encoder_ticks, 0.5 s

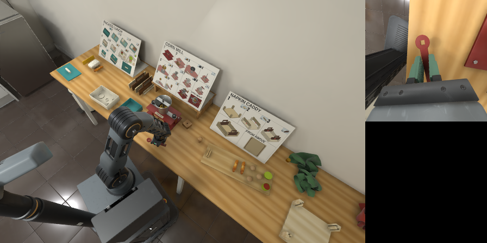R joints 82 21 133 29 39 39, 158 -287 59, 28 19 -94, 56 -83 0, 15. Torso joints 530. Base. Camera -311 -67 1121, 39 -36 -85, -61 -79 5
2980,2289,3561,2379,2487,2493,15,530,0,0,2048

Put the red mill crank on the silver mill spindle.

2981,2267,3561,2366,2508,2510,0,530,0,0,2048
